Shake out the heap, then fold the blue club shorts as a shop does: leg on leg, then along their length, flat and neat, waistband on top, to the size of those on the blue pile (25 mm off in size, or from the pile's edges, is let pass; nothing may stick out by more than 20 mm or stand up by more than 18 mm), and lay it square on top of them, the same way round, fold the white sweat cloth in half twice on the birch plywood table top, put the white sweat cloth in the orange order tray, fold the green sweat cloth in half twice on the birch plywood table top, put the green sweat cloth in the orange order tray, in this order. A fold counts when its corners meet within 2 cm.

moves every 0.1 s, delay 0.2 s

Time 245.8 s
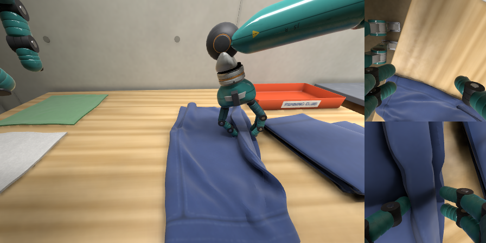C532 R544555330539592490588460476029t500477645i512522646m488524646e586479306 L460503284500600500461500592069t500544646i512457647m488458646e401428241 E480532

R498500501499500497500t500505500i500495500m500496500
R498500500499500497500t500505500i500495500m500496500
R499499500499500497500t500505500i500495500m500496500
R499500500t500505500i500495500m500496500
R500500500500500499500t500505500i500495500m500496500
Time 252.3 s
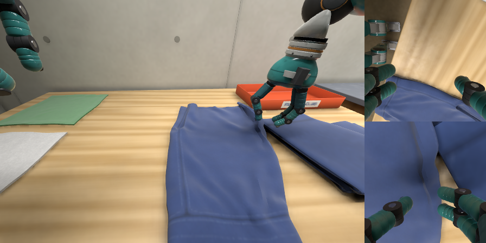C532 R558541330493600502596507474028t500477646i512522646m488522647e620465287 L460503284500600500461500592069t500544646i512457647m488458646e401428241 E480532

R500490509499500496500
hold
R500499501
hold
hold
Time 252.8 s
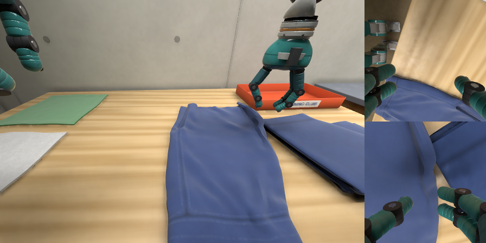C532 R558535334500600500597500474028t500477646i512522646m488522647e617464290 L460503284500600500461500592069t500544646i512457647m488458646e401428241 E480532

R495495510499500498500t500492500i500508501m500508500e490498508
R489490521499499497500t500484500i500516501m500516500
R482484533499498495500i500515500
R478481541498498493500
R476477545498498492500
R476478543498498493500i500501500
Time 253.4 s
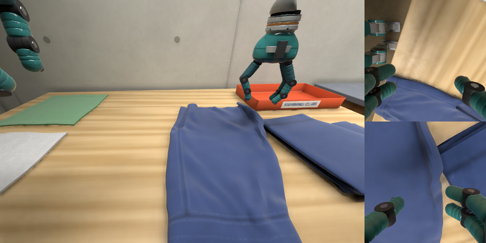C532 R553529348507600498597493476058t500462646i512537647m488536647e604465300 L461503285500600500461500592069t500544646i512457647m488458646e402428242 E480532

R481482535499498494500
R487487526500498495500
R494493514
hold
hold
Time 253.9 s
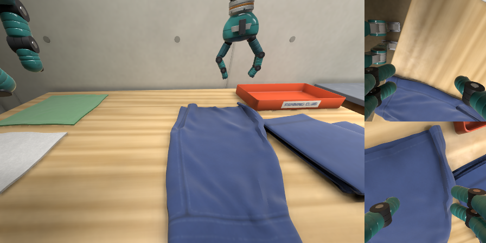C531 R543523363516599495596483479060t500461646i512538647m488538647e580466308 L459506285500600500462500592069t500544646i512457647m488458646e400431242 E480532

hold
R490501498500500499500t500504500i500496500m500496500
R478502495499499497500t500505500i500495500m500495500
R466505491499499495500t500505500i500495500m500495500
R459508489500499495500t500502500i500499500m500499500
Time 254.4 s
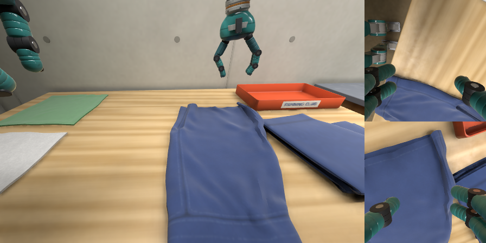C532 R539521363519598495596481480055t500464646i512535647m488535647e576464309 L460503284500600500461500592069t500544646i512457647m488458646e401428241 E480532

R458512488500498494500t500508498i500494499m500494499
R461514488499498494500t500503500i500497500m500497500
R464517489499498494500t500507499i500495499m500495499
R468519489499498495500t500499500i500500501m500500501
R472522488500499496500t500498500m500501500
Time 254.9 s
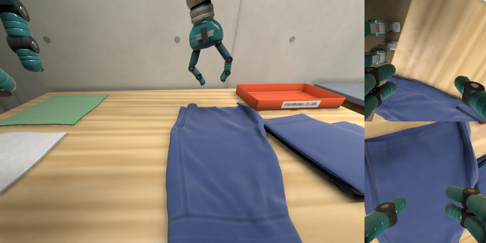C532 R518528357529595495594470484043t500470645i512530646m488530646e556467310 L460503284500600500461500592069t500544646i512457647m488458646e401428241 E480532

R477524488500499497500i500501500
R480529488
R483533488
R488530490
R492523493
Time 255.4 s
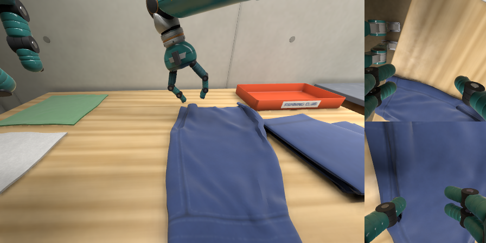C532 R505542350534594494593465485045t500469645i512530646m488531646e543475306 L460503284500600500461500592069t500544646i512457647m488458646e401428241 E480532

R497512496
R499504499
hold
hold
R500503500
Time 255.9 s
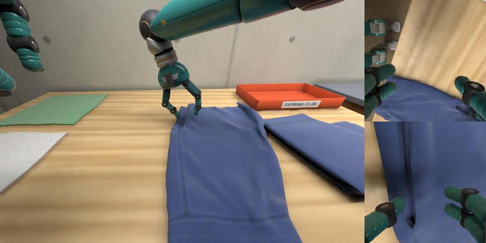C532 R503549348534594495593466485045t500469645i512530646m488531646e541479305 L460503284500600500461500592069t500544646i512457647m488458646e401428241 E480532

R500507500
R501510499
R502511500
R503511500
R505509499
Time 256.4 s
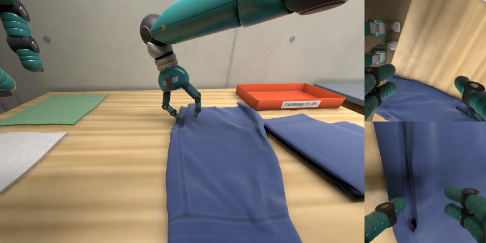C532 R504552348534594494593466485045t500469645i512530646m488531646e540481305 L460503284500600500461500592069t500544646i512457647m488458646e401428241 E480532

R508505498
R511502498
R510500499
R507499499
R503500499
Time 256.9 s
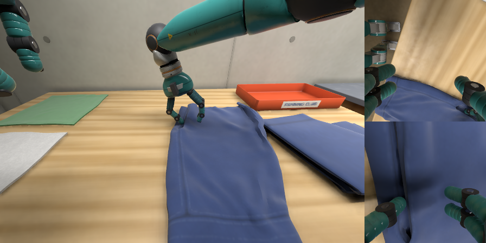C532 R508555347534594495593466485045t500468645i512530646m488531646e546482306 L460503284500600500461500592069t500544646i512457647m488458646e401428241 E480532

hold
R500500500
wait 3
R500500500
R501500500501500502500
R501501500501500504500
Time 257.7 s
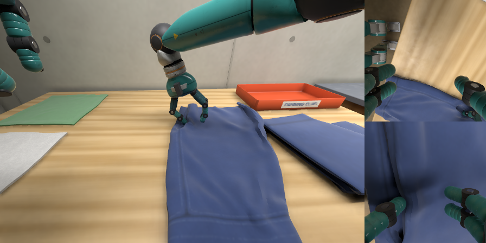C532 R509555347533594495593466485045t500468645i512530646m488531646e547482306 L460503284500600500461500592069t500544646i512457647m488458646e401428241 E480532

R502502500501500506500
R502503500501500508500
R502502500501500509500
R502502500501500508500
R502502500501500508500
